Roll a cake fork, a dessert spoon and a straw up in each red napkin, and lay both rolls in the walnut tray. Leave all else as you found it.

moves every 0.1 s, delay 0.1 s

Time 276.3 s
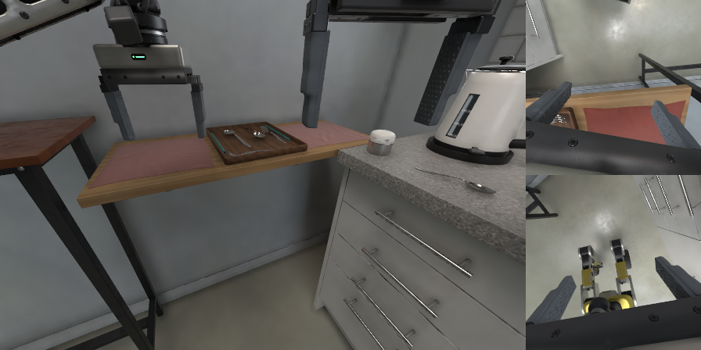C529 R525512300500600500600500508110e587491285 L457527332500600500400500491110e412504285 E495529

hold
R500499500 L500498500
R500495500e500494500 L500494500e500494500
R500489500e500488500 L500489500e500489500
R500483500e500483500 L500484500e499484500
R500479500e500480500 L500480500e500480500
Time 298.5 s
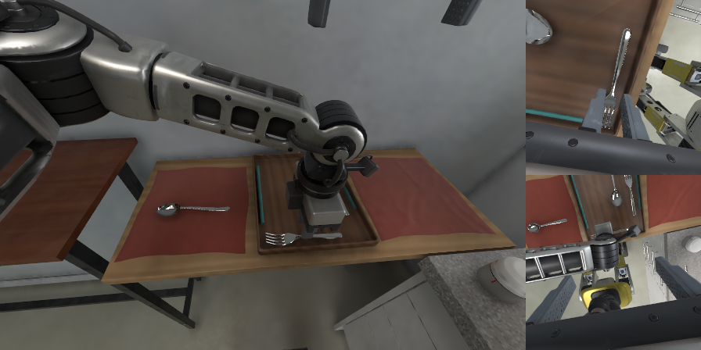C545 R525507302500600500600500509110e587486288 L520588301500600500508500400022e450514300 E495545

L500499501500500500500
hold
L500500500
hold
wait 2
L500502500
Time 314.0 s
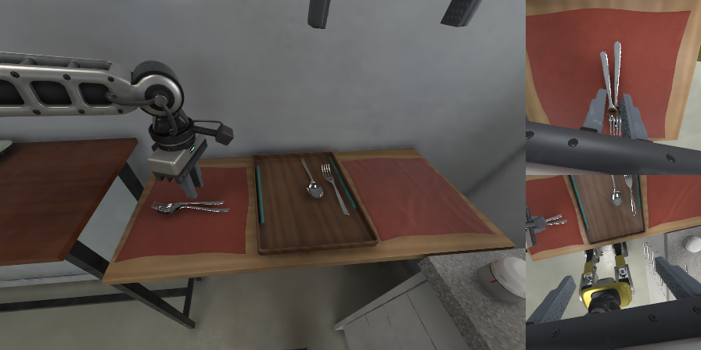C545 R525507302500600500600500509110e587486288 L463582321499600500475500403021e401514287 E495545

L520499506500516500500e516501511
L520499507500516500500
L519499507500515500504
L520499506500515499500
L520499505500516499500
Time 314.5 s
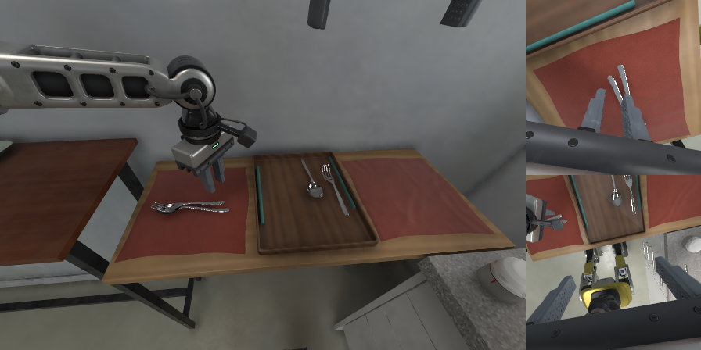C545 R525507302500600500600500509110e587486288 L474581325500600499447499415025e411515293 E495545

L519500505500516500500
L517500505501515500500
L515500505501515500500
L514501505500516500503
L514502505500516500500
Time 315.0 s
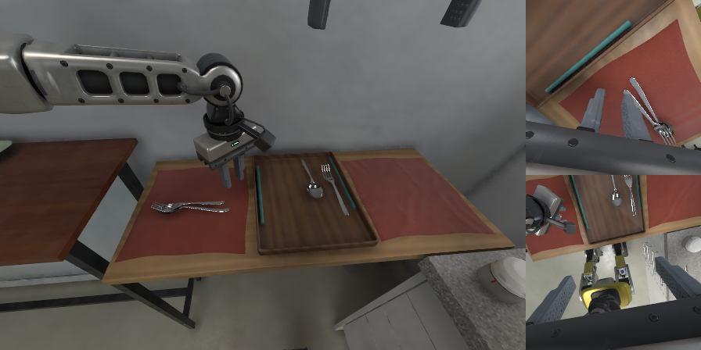C545 R525507302500600500600500509110e587486288 L483582328499600500424499435028e419516297 E495545

L514503505500515500497
L514503505500515500500
L514503505500516500500
L514503505500516500500
L514504505500515499500
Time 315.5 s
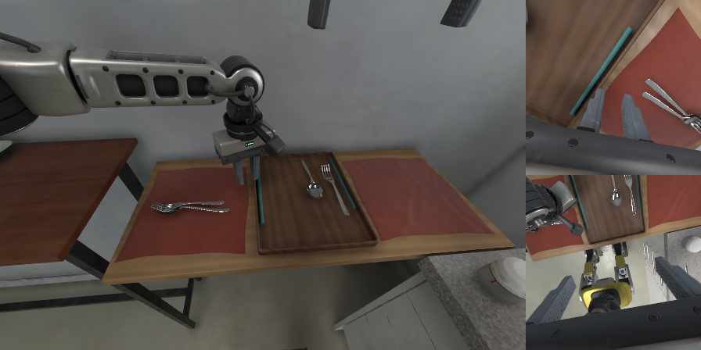C545 R525507302500600500600500509110e587486288 L491583330499600500408499460025e427519300 E495545

L513505505500515499500
L512506506500515500500
L511505506501514500500
L509503505501513500504
L507502503500510500500
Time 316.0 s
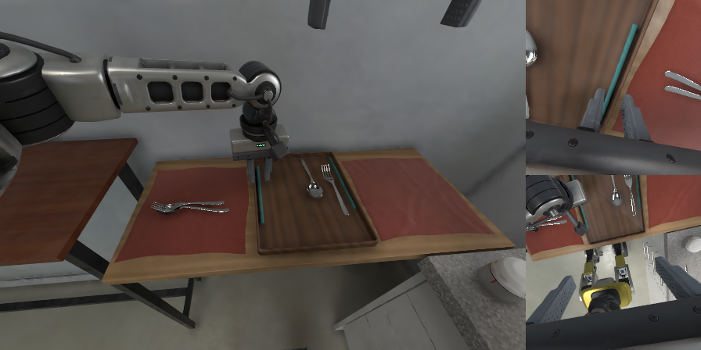C545 R525507302500600500600500509110e587486288 L497586333500600500401500486028e433521301 E495545

L505502503500506500500
L503502501500503500500
hold
hold
L500500500500500500503
hold
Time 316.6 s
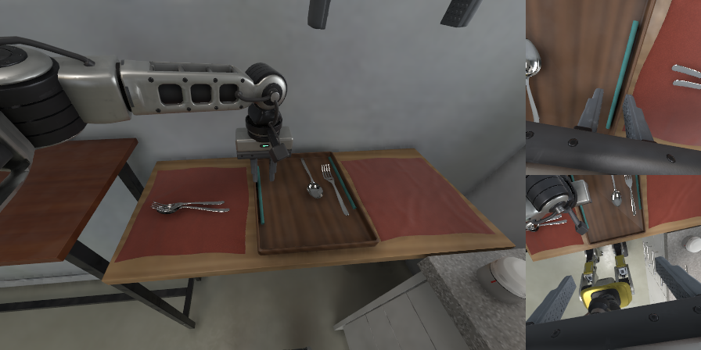C545 R525507302500600500600500509110e587486288 L499586334499600500400499492029e435522302 E495545

L500500500500500500495
hold
hold
L500502500
L501504501
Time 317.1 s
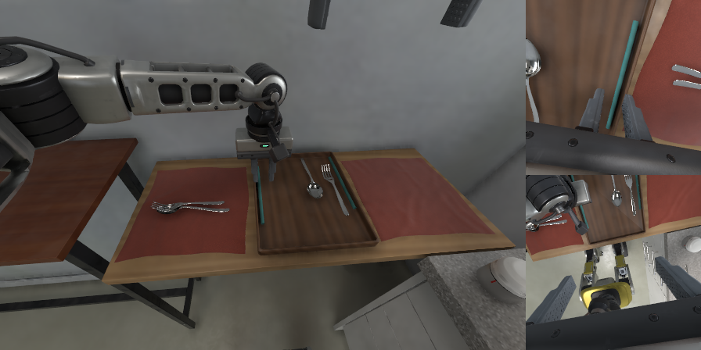C545 R525507302500600500600500509110e587486288 L499586334499600500400499493027e435522302 E495545

L501507501500499500500
L502509500
L503510500
L503509500
L502507500
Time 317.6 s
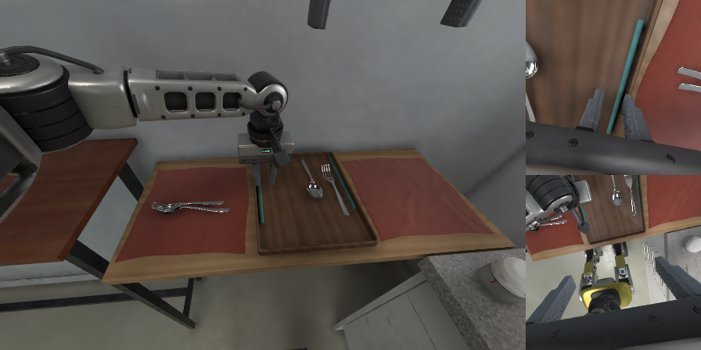C545 R525507302500600500600500509110e587486288 L500591334499600500400499492027e437525302 E495545

L501505500
L501503500
hold
hold
hold
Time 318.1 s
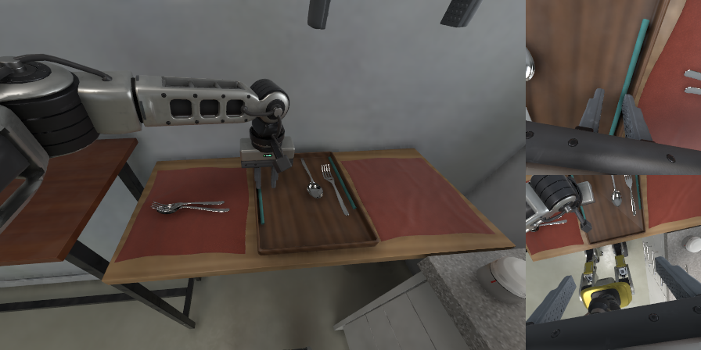C545 R525507302500600500600500509110e587486288 L500593334499600500400499492027e437526302 E495545

hold
L499501500
L499503500
L500504500
L500504500
L500504500
hold
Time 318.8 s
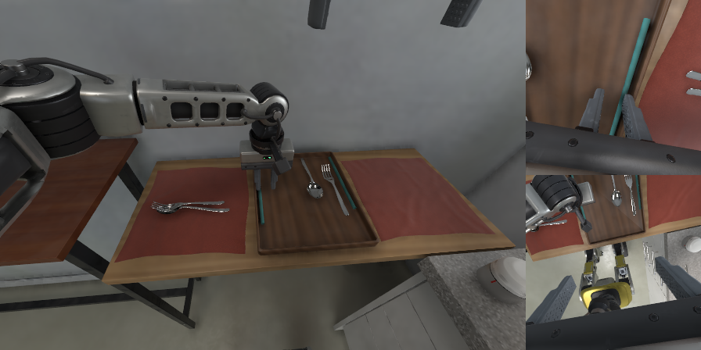C545 R525507302500600500600500509110e587486288 L500595334500600500400500492027e437527302 E495545

L499502500
L499502500
L499502500
L499502499
L499502499
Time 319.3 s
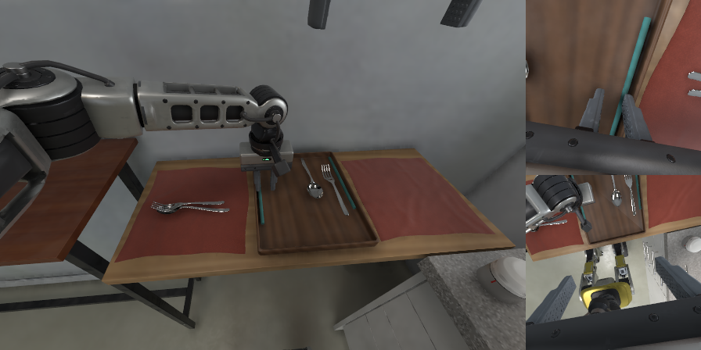C545 R525507302500600500600500509110e587486288 L500595334500600500400500492026e437527302 E495545

L500500500
hold
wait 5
L500500500
L502500500
L504500500
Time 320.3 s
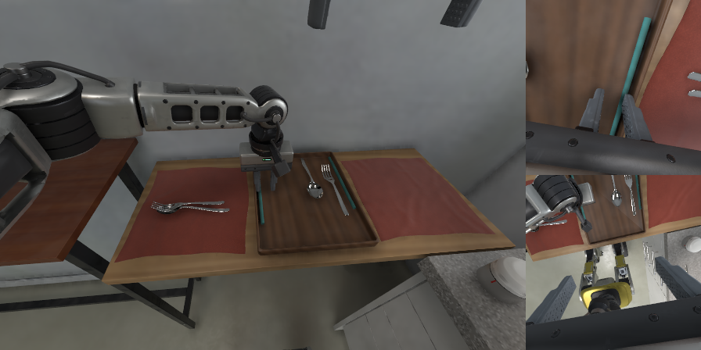C545 R525507302500600500600500509110e587486288 L500595334500600500400500492027e437527302 E495545

L505500500
L505501500
L505500500
L505500501
L504498501
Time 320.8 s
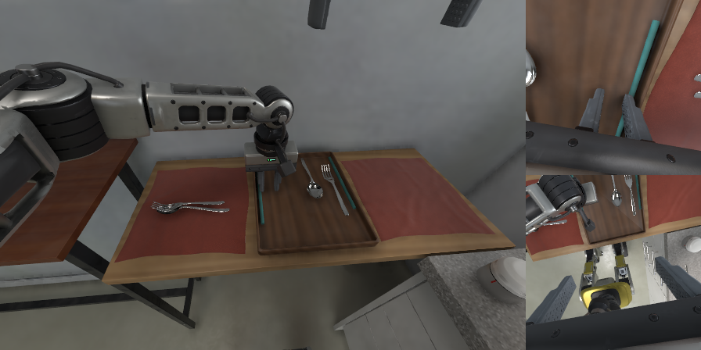C545 R525507302500600500600500509110e587486288 L503595334499600500400499492027e440527302 E495545

L502497500
L498496500
L495497500
L493499500
L494500499
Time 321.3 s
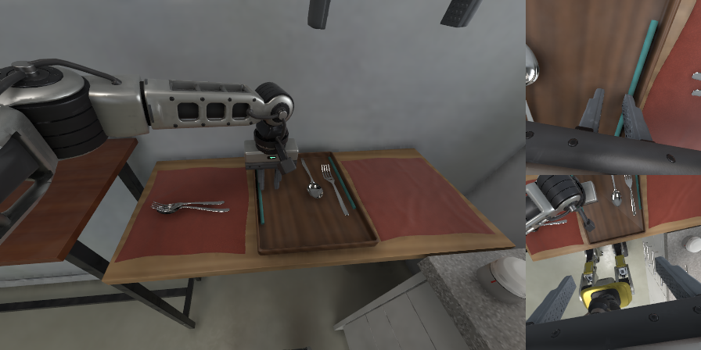C545 R525507302500600500600500509110e587486288 L502594334500600500400500492027e438527302 E495545

L496500499
hold
hold
hold
L500502500
L500503500
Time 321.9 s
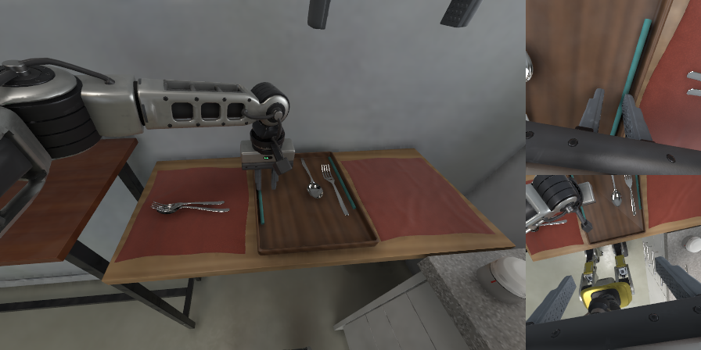C545 R525507302500600500600500509110e587486288 L501594334500600500400500492027e437527302 E495545

L500503500
L500502500
hold
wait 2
L500501500
hold
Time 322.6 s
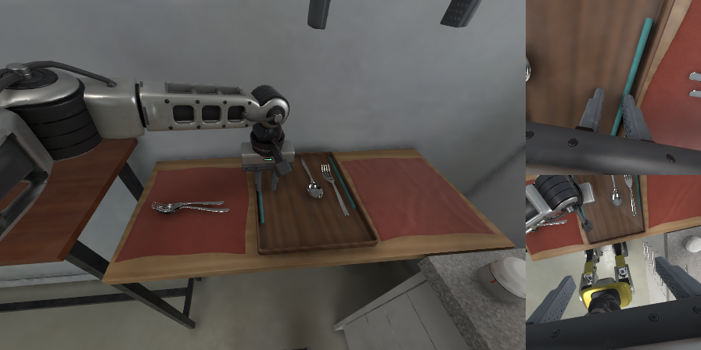C545 R525507302500600500600500509110e587486288 L501595334499600500400500492027e437527302 E495545

L500502500
L500502500
L500502500
L500502500
L500502500
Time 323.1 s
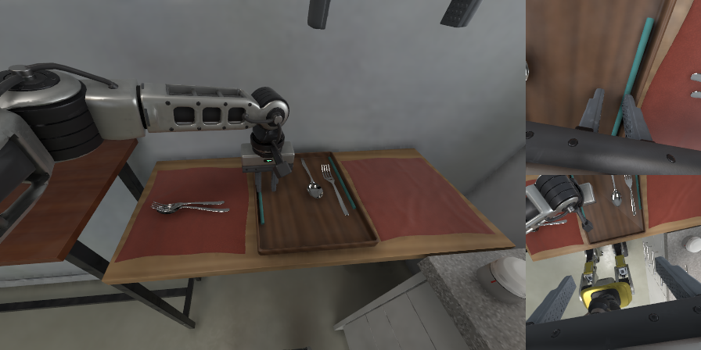C545 R525507302500600500600500509110e587486288 L501596334499600500400499492027e437528302 E495545

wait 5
L501502500
L503502500
L505502500500500499500
L505502500
L504502500
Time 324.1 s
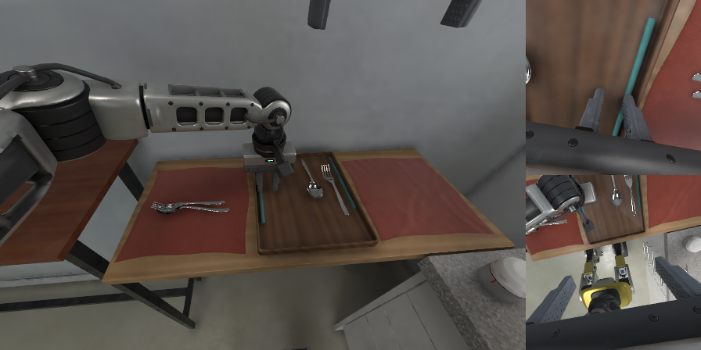C545 R525507302500600500600500509110e587486288 L502596334500600500400500492026e439528303 E495545

L505502500
L505502500
hold
hold
hold
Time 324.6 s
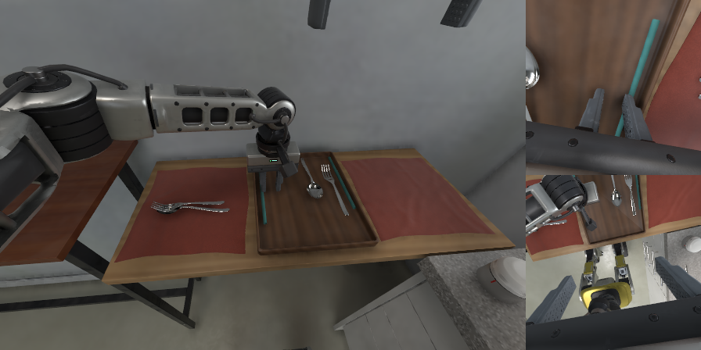C545 R525507302500600500600500509110e587486288 L504596334500600500400500492026e440528303 E495545

L501500500
L501500499
L501498499
L501497500
L498497500
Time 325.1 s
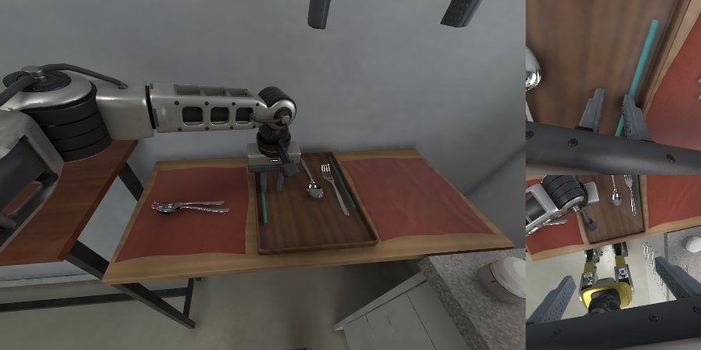C545 R525507302500600500600500509110e587486288 L504595334500600500400500492027e440528303 E495545

L494498500
L492500500
L492502499
L495502499
L498501500
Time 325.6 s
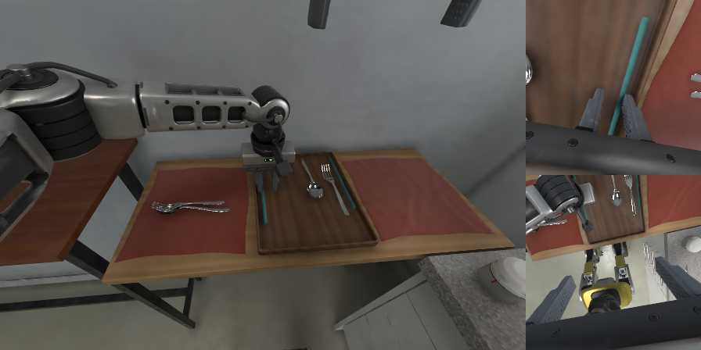C545 R525507302500600500600500509110e587486288 L501595334500600500400500492027e437527302 E495545

L500501500
hold
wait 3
L500501500
L500502500
L500503500
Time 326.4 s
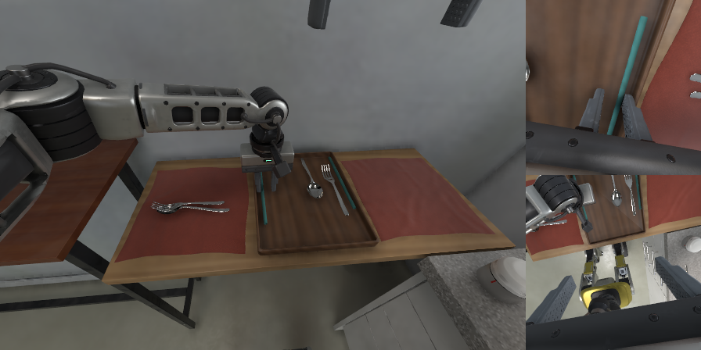C545 R525507302500600500600500509110e587486288 L501596334500600500400500492027e437528302 E495545

hold
L500502500
L500503500
hold
hold
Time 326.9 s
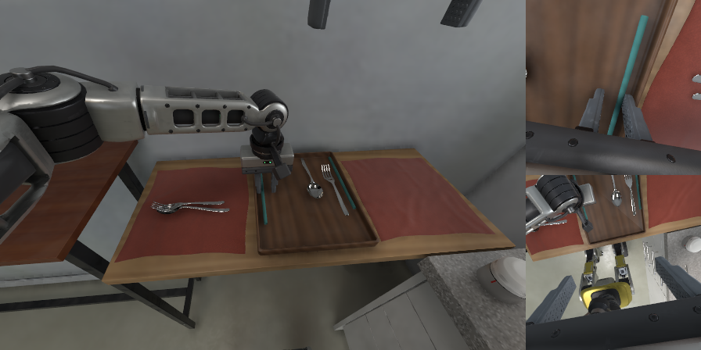C545 R525507302500600500600500509110e587486288 L501597334500600500400500492027e437528302 E495545

hold
L500500500500500500497
hold
L500500500500500500497
hold
L500500500500500500497
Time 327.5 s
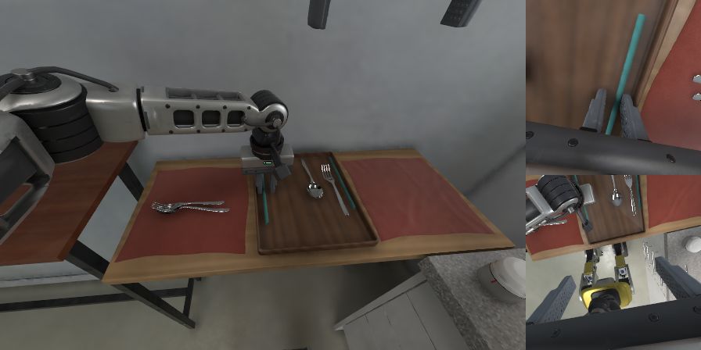C545 R525507302500600500600500509110e587486288 L501597334500600500400500492021e437528302 E495545

hold
L500500500500500500497
hold
L500500500500500500497
hold
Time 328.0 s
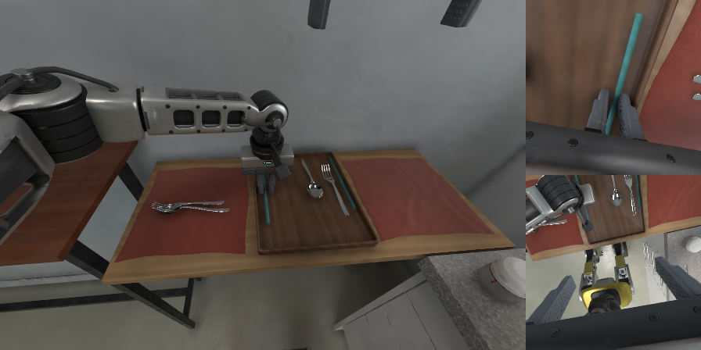C545 R525507302500600500600500509110e587486288 L501597334500600500400500492012e437528302 E495545

L500500500500500500497
hold
L500500500500500500497
hold
hold
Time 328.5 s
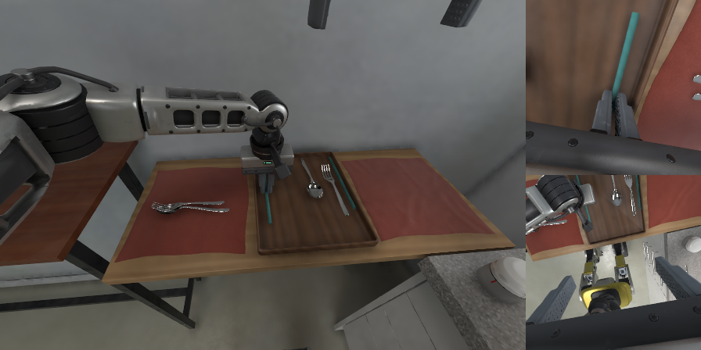C545 R525507302500600500600500509110e587486288 L501597334500600500400500492007e437528302 E495545

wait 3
L500492500
L500484500
L499476500
L499473500500499500500
L498480499500494500500
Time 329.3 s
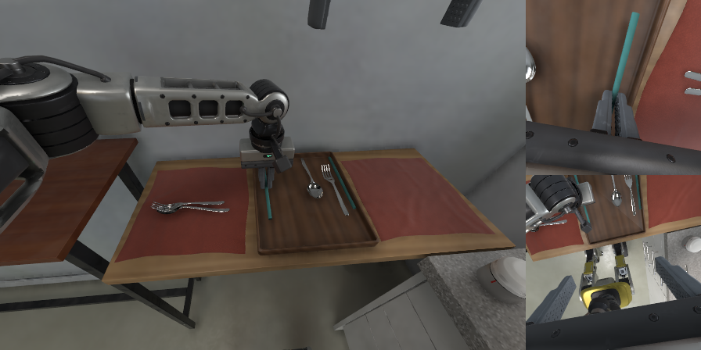C545 R525507302500600500600500509110e587486288 L500589334500600500400500491007e436524302 E495545

L497490498500489500500
L494495496500486500500
L492496495500485500500
L489496493499485500500
L485496493499484500500
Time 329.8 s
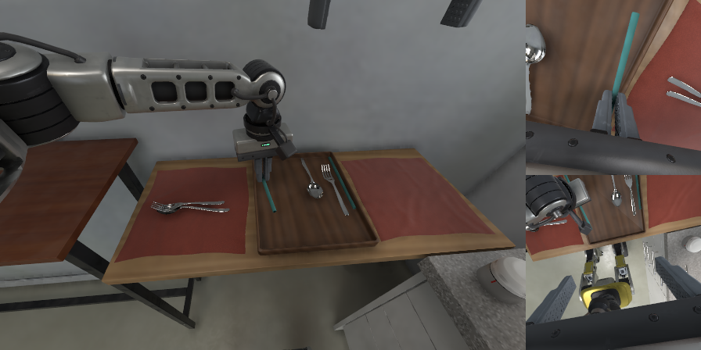C545 R525507302500600500600500509110e587486288 L497584332500600500405500469007e431521301 E495545

L484497492500484500500
L484497491500485501500
L482498491500485501500
L480499490500485500500
L480499490500485500500
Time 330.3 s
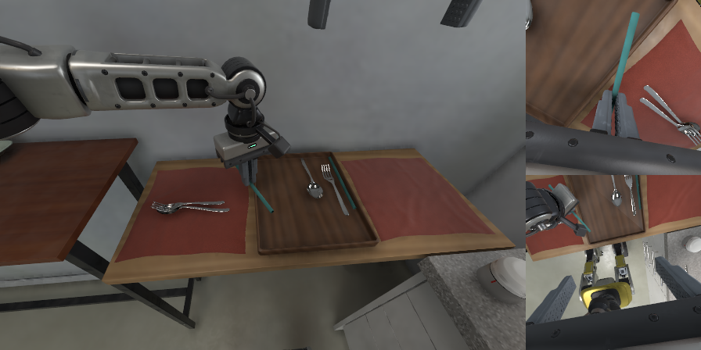C545 R525507302500600500600500509110e587486288 L488583327499600500418500443007e421519298 E495545

L481499490499485500500
L482500491499485500500
L484501492500485500500e483495492
L484500492500485500500e485494492
L484500492499484500500
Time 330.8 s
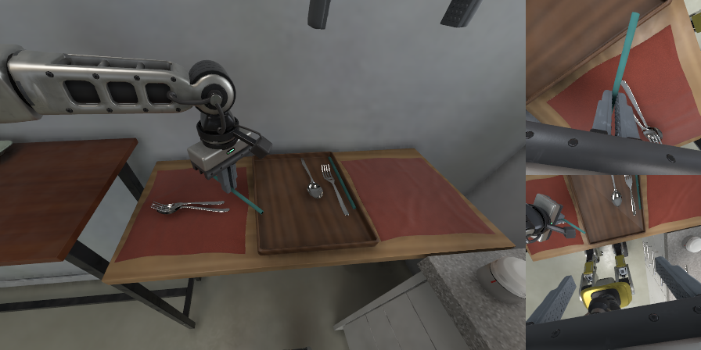C545 R525507302500600500600500509110e587486288 L478583322500600500438500422007e411517294 E495545

L483501492500484500500
L482502491500485500500
L482502491500485500500
L482502491500485501500
L482503492499485501500
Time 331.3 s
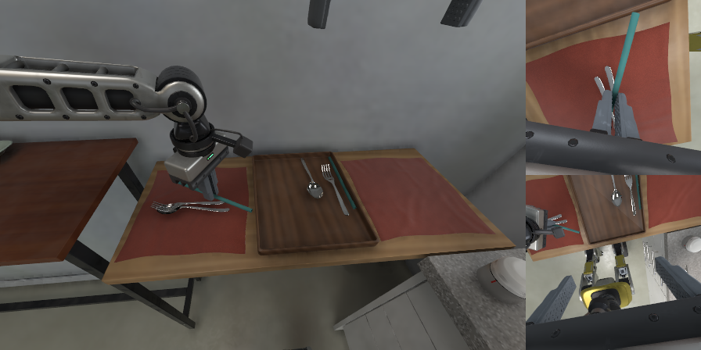C545 R525507302500600500600500509110e587486288 L469583317500600500464500407007e402516289 E495545

L483503493499485500500
L485503494500485500500
L487504494500485500500
L490505495500485500500
L493507496500485500500
